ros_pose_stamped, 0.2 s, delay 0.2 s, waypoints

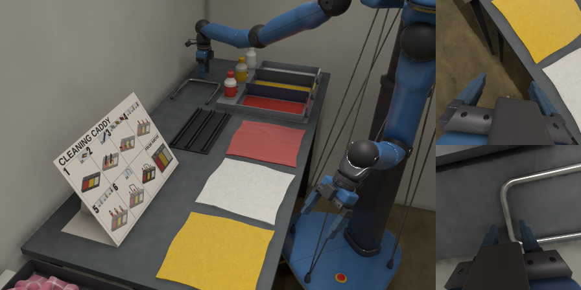R 395 -750 876, 0 1 -100, 61 79 0, 47. L 417 360 906, 50 7 -86, 14 -99 0, 94. Base. Camera 941 1040 1708, -27 -78 -56, -95 33 0
right_pose: {position: {x: 0.3951, y: -0.7504, z: 0.8757}, orientation: {x: -0.324, y: -0.946, z: -0.003, w: 0.002}}
right_gripper: {position: 0.0469}
left_pose: {position: {x: 0.4168, y: 0.3598, z: 0.9060}, orientation: {x: -0.963, y: -0.070, z: -0.260, w: 0.019}}
left_gripper: {position: 0.0940}
base: {forward: 0.0000, left: 0.0000, turn_left: 0.000}

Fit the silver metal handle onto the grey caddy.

right_pose: {position: {x: 0.3948, y: -0.7502, z: 0.8424}, orientation: {x: -0.321, y: -0.947, z: 0.001, w: 0.001}}
left_pose: {position: {x: 0.4172, y: 0.3597, z: 0.9062}, orientation: {x: -0.963, y: -0.071, z: -0.260, w: 0.020}}
base: {forward: -0.0002, left: -0.0002, turn_left: 0.000}
